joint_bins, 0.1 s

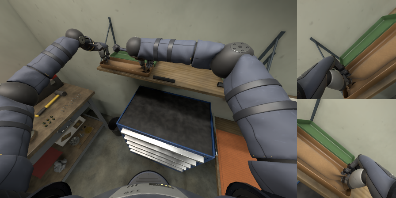R joints 103 4 -99 74 53 -83 89, 673 24 1325, 23 -6 -97, 93 -26 24, 0, tips 16 34 125, 23 50 126, 2 49 126, -13 47 122, -28 49 109. L joints 84 39 -66 63 72 -54 -2, 764 273 1326, 25 0 -97, -90 38 -24, 1, tips 16 -33 125, 20 -50 125, 5 -49 125, -13 -47 122, -28 -49 109. Torso joints 937. Base. Head 0 49. Camera 129 0 1645, 66 0 -75, 0 -100 0

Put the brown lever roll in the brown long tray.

128 128 128 127 128 129 128 0 128 128 128 128 128 128 128 128 128 128 128 128 128 128 128 128 128 128 128 128 128 128 1 128 128 128 128 128 128 128 128 128 128 128 128 128 128 128 128 128 128 128 128 128
